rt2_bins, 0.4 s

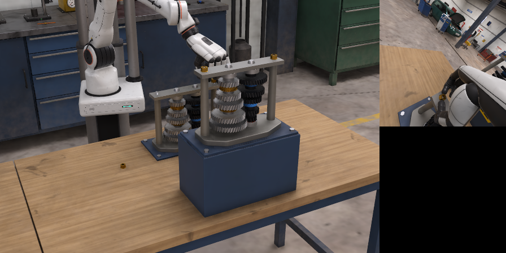R 584 428 1023, 0 1 -100, 62 79 1, 10, tips 24 44 154, 26 87 156, 9 63 102, -14 59 91, -30 57 82. Base. Camera 2315 79 1676, -90 13 -43, 16 99 -2

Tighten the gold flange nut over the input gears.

0 128 128 128 128 128 128 255 117 134 128 138 122 128 128 128 128 128 128 128 128 128 128 128 128 128
